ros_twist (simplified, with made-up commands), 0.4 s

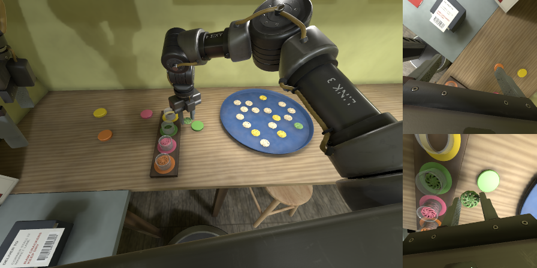R 573 -20 85, -1 0 -100, 42 -91 0, 39. L 383 305 327, -11 28 -95, 93 36 0, 110. Base. Head -9 52. Camera 125 -11 543, 61 -9 -78, -15 -99 0

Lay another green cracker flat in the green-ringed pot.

right_twist: {linear: {x: 0.015, y: 0.176, z: -0.015}, angular: {x: 0.00, y: 0.00, z: 0.00}}
right_gripper: {position: 0.037}
left_twist: {linear: {x: 0.000, y: 0.001, z: 0.000}, angular: {x: 0.00, y: 0.00, z: 0.00}}
left_gripper: {position: 0.110}
cmd_vel: {linear: {x: 0.000, y: 0.000}, angular: {z: 0.000}}
head: {pan: 0.00, tilt: 0.00}
